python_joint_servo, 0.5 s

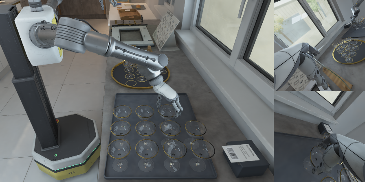R joints 92 92 -116 84 -109 48 -103, 582 -643 115, 0 -1 -100, 59 -81 1, 80, tips 11 5 134, 25 102 138, 7 100 136, -11 100 131. L joints 11 95 19 127 110 -54 3, 517 346 385, 23 -21 -95, -71 63 -31, 104, tips 9 10 133, 25 -112 135, 6 -113 135, -11 -113 131. Torso joints 681. Base. Camera 227 -1237 704, 26 77 -58, 95 -32 0
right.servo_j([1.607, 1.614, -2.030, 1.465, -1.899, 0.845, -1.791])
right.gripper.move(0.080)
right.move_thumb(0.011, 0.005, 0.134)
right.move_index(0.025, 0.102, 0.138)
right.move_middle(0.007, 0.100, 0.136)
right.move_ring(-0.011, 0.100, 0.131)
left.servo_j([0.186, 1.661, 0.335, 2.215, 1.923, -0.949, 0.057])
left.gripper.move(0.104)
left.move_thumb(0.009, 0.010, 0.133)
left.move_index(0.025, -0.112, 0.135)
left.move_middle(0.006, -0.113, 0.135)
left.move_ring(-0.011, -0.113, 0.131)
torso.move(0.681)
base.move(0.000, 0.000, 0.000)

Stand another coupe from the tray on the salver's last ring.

right.servo_j([1.682, 1.661, -1.991, 1.526, -1.891, 0.956, -1.823])
right.gripper.move(0.065)
right.move_thumb(0.009, 0.014, 0.134)
right.move_index(0.025, 0.103, 0.136)
right.move_middle(0.007, 0.094, 0.135)
left.servo_j([0.185, 1.660, 0.336, 2.215, 1.923, -0.950, 0.056])
left.move_middle(0.007, -0.113, 0.135)
